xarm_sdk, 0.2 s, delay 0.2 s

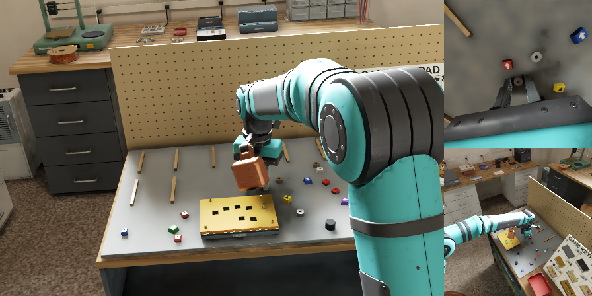R 830 -167 763, 0 0 -100, -71 -70 0, 27. Base. Camera -30 287 1412, 81 -34 -49, -42 -91 -6
arm.set_servo_cartesian([830.1, -167.5, 763.5, 180.0, 0.1, -45.5])
arm.set_gripper_position(208)
base.move(0.0, 0.0, 0.0)

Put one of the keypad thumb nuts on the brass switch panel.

arm.set_servo_cartesian([830.4, -167.2, 763.4, 180.0, 0.1, -45.8])
arm.set_gripper_position(185)
base.move(-0.2, 0.0, 0.0)
